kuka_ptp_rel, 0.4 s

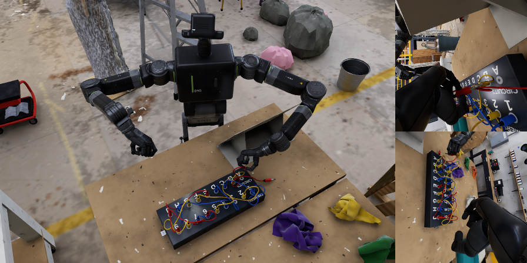R joints 75 78 -59 115 102 -63 -48, 434 -301 334, 41 -11 -91, 25 97 0, 16, tips 17 25 106, 17 69 108, 6 43 74, -10 41 66, -22 39 60. L joints 74 61 -91 106 127 -41 -125, 434 145 170, 57 -41 -71, 61 79 3, 2, tips 19 -35 106, 18 -59 108, 6 -45 63, -10 -43 56, -22 -42 51. Torso joints 381. Base. Camera 1167 -92 1365, -64 2 -77, 7 100 -3

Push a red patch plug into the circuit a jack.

R: PTP_REL {A1 -0.04, A2 0.05, A3 -0.02, A4 0.03, A5 0.00, A6 0.07, A7 -0.03}
R: GRIP(16.4)
L: PTP_REL {A1 -5.37, A2 -2.09, A3 -0.47, A4 -2.48, A5 2.00, A6 4.67, A7 -5.84}
L: GRIP(0.0)
